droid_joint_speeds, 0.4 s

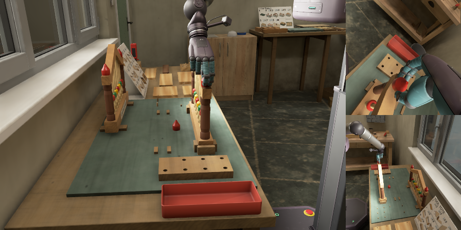R joints 49 76 51 102 140 -36 99, 452 27 265, 1 -10 -100, -8 99 -10, 25, tips 14 26 124, 24 67 126, 6 65 125, -10 43 56, -22 42 51. Torso joints 929. Base. Camera 583 988 510, -2 -94 -35, -100 3 -3

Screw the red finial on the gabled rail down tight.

[0.00, 0.01, 0.01, -0.01, 0.01, -0.02, -0.01, 0.52, 0.002, -0.022, 0.000, 0.000, 0.025, 0.000, 0.000, 0.030, 0.000, -0.001, -0.004, 0.014, 0.000, -0.004, 0.009, 0.000, 0.000, 0.000, 0.000]
